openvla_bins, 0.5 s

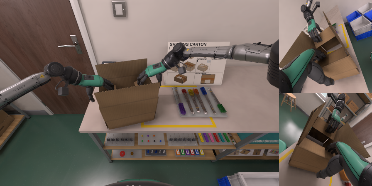R 54 -37 616, -13 68 72, -99 -4 -14, 84, tips 15 -3 125, 21 96 126, 4 97 125, -12 96 122, -27 95 107. L -180 15 566, 11 64 76, -91 37 -18, 83, tips 15 2 125, 21 -96 125, 4 -96 126, -13 -97 122, -28 -97 106. Base. Head 0 45. Camera 1417, 0 -69 -73

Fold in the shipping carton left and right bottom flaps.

132 131 134 128 135 121 220 128 128 128 128 128 128 128 127 127 128 128 128 128 128 128 124 132 131 124 121 135 214 128 128 128 128 128 128 128 128 128 128 128 128 128 128 128 128 128 128 128 128
